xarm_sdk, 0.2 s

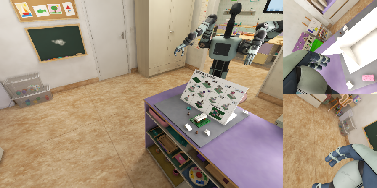R 523 -301 333, 0 0 -100, 50 -87 0, 47, tips 13 9 104, 20 69 105, 5 69 105, -8 34 55. L 525 258 378, 0 0 -100, -100 0 0, 81, tips 13 10 103, 18 -89 104, 3 -89 105, -11 -90 102. Base. Camera 1801 268 752, -64 -54 -55, -63 77 -3
right.set_servo_cartesian([522.8, -301.2, 332.9, 179.9, 0.3, 29.7])
right.set_gripper_position(494)
right.move_thumb(12.5, 9.4, 104.2)
right.move_index(19.8, 68.9, 105.4)
right.move_middle(5.2, 68.9, 104.9)
right.move_ring(-8.5, 34.0, 55.3)
left.set_servo_cartesian([525.1, 257.7, 377.5, 179.8, -0.1, -90.0])
left.set_gripper_position(850)
left.move_thumb(12.6, 10.3, 103.3)
left.move_index(17.8, -89.0, 104.3)
left.move_middle(3.4, -89.5, 105.3)
left.move_ring(-10.6, -90.1, 102.1)
base.move(0.0, 0.0, 0.0)

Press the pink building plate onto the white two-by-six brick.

right.set_servo_cartesian([522.7, -302.0, 332.8, 179.9, 0.3, 29.7])
right.set_gripper_position(500)
right.move_thumb(12.6, 9.5, 104.3)
right.move_index(19.7, 69.0, 105.4)
right.move_middle(5.1, 69.4, 104.8)
left.set_servo_cartesian([524.9, 257.0, 377.9, 179.9, 0.0, -90.0])
base.move(4.5, 21.1, -2.6)
